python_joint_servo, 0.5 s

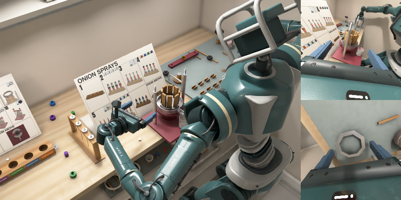R joints 91 81 -103 85 -89 78 -80, 411 -535 51, 0 0 -100, 99 -12 0, 107. L joints 131 113 -135 118 -30 65 -83, 327 283 203, 25 -95 -21, -97 -25 0, 109. Torso joints 401. Base. Camera -398 806 1057, 58 -46 -67, -64 -77 -3
right.servo_j([1.582, 1.416, -1.797, 1.477, -1.546, 1.354, -1.395])
right.gripper.move(0.107)
left.servo_j([2.284, 1.969, -2.362, 2.066, -0.521, 1.133, -1.449])
left.gripper.move(0.109)
torso.move(0.401)
base.move(0.000, 0.000, 0.000)

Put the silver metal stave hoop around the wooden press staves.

right.servo_j([1.529, 1.395, -1.815, 1.456, -1.542, 1.284, -1.396])
right.gripper.move(0.101)
